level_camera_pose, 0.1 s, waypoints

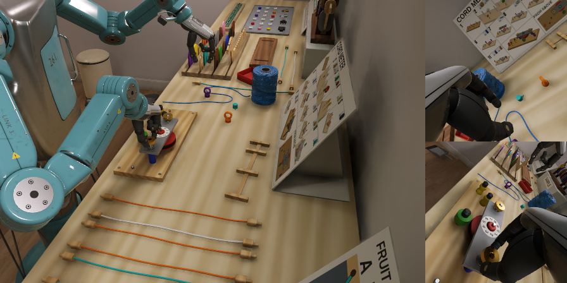R -172 549 765, 0 100 0, 42 0 91, 13, tips 15 27 124, 15 64 125, 6 45 62. L -38 468 1100, 0 100 0, -99 0 12, 17, tips 15 -25 124, 15 -69 126, 7 -44 74. Base. Camera 643, -1 59 81, 100 1 0
R457637441500600500542500591013t500500500i500500500m500500500 L490617525500600500401500512017t500500500i500500500m500500500 B500500500

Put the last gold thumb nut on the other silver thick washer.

R457638441500600500542500591000t500512497i502488497m500499501 L490617525499600500401499513016t500499500
